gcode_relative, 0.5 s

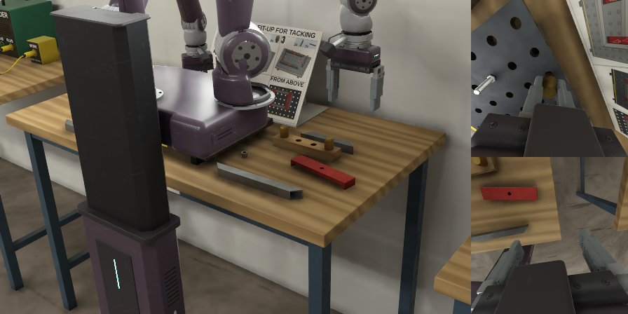R 245 -349 1118, -1 0 -100, 0 -100 0, 94. L 450 323 949, 0 0 -100, 76 -65 0, 24. Base. Camera -872 -970 1603, 68 59 -44, 64 -77 -5

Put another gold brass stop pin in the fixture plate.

T2 G91 G1 X-0.1 Y0.7 Z-11.4 A0.0 B0.0 C0.0 S0.0
